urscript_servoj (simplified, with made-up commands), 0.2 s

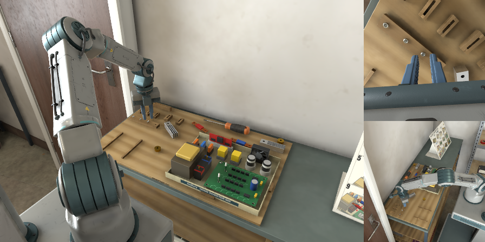R joints -57 54 -41 91 42 53 131, 553 281 54, 0 0 -100, 76 -65 0, 19. Torso joints 556. Base. Camera -158 -390 702, 67 47 -57, 56 -83 -2
servoj([-0.9875, 0.9355, -0.7233, 1.5805, 0.7339, 0.9188, 2.2802])
rq_move(212)
set_torso([0.556])
set_base([0.000, 0.000, 0.0000])

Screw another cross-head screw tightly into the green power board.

servoj([-0.9873, 0.9379, -0.7198, 1.5803, 0.7369, 0.9132, 2.2779])
